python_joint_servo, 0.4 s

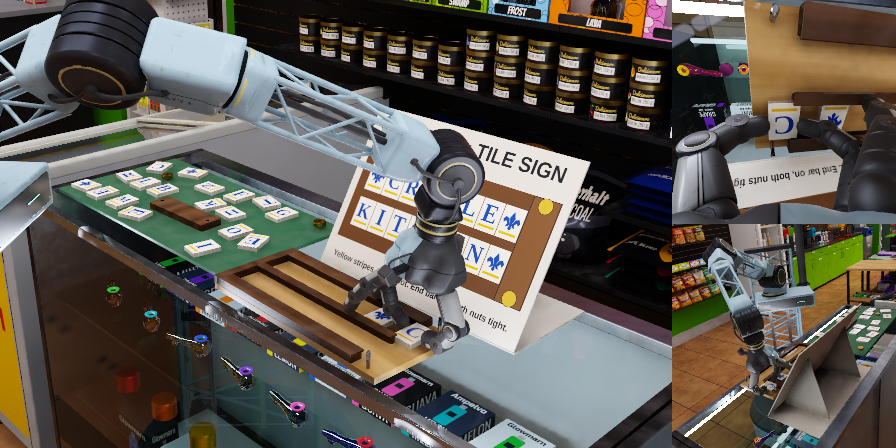R joints 33 63 48 72 -38 70 -122, 843 -90 21, -12 11 -99, -71 68 16, 32, tips 0 -30 157, 30 107 170, 0 26 161, -30 108 169. Torso joints 580. Camera 817 -1238 678, -7 92 -39, 100 8 1
arm.servo_j([0.583, 1.097, 0.840, 1.262, -0.669, 1.216, -2.121])
arm.gripper.move(0.032)
arm.move_thumb(0.000, -0.030, 0.157)
arm.move_index(0.030, 0.107, 0.170)
arm.move_middle(0.000, 0.026, 0.161)
arm.move_ring(-0.030, 0.108, 0.169)
torso.move(0.580)

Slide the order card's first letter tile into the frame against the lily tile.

arm.servo_j([0.598, 1.071, 0.857, 1.338, -0.667, 1.192, -2.081])
arm.gripper.move(0.037)
arm.move_thumb(0.000, -0.032, 0.157)
arm.move_middle(0.000, 0.028, 0.161)
arm.move_ring(-0.030, 0.107, 0.169)
